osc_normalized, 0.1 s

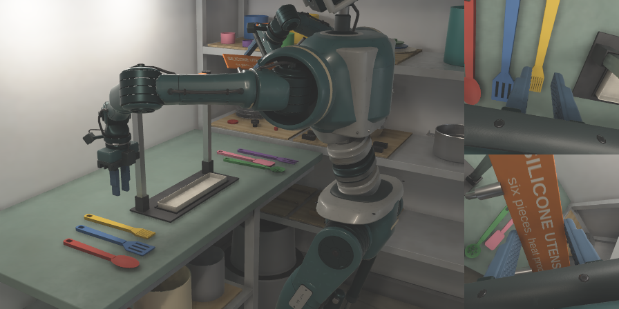R 429 -261 387, 68 -17 -71, 63 -36 69, 54. L 505 289 121, 1 0 -100, 2 -100 0, 26. Base. Camera -462 1265 694, 50 -80 -33, -84 -54 0

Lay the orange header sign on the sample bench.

[-0.019, -0.098, -0.118, 0.041, 0.054, -0.092, 0.19, 0.000, 0.000, 0.000, 0.000, 0.000, 0.000, 0.53, 0.000, 0.000, 0.000]
